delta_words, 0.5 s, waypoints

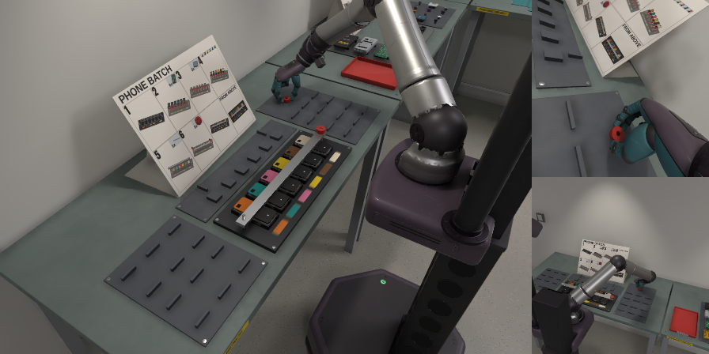R 75 732 1238, 0 100 1, -99 0 -15, 21, tips 15 27 124, 24 63 125, 6 62 125, -10 40 61, -21 39 55. Camera 737, 0 67 75, 100 0 0

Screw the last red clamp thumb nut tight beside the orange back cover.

R left 1 up 7 ccw 1 close 15t501514497i499492498m500494498r500501496l500501497
